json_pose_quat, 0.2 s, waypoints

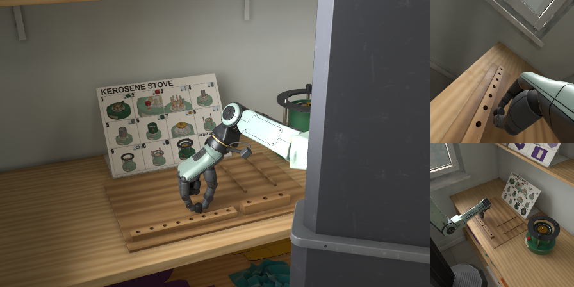R 274 416 46, 0 0 -100, -50 86 0, 6, tips 20 37 148, 22 72 150, 8 52 84, -14 48 74. Base. Camera -787 89 721, 88 23 -41, 24 -97 -2
{"arm": {"position": [0.274, 0.416, 0.046], "rotation": [0.001, -0.261, 0.965, -0.001], "gripper": 0.006, "thumb": [0.020, 0.037, 0.148], "index": [0.022, 0.072, 0.150], "middle": [0.008, 0.052, 0.084], "ring": [-0.014, 0.048, 0.074]}, "base": [0.000, 0.000, 0.000]}

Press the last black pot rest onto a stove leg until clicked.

{"arm": {"position": [0.303, 0.405, 0.063], "rotation": [0.001, -0.201, 0.980, -0.001], "gripper": 0.000, "thumb": [0.022, 0.055, 0.143], "index": [0.024, 0.055, 0.144], "middle": [0.008, 0.052, 0.080], "ring": [-0.014, 0.049, 0.071]}}
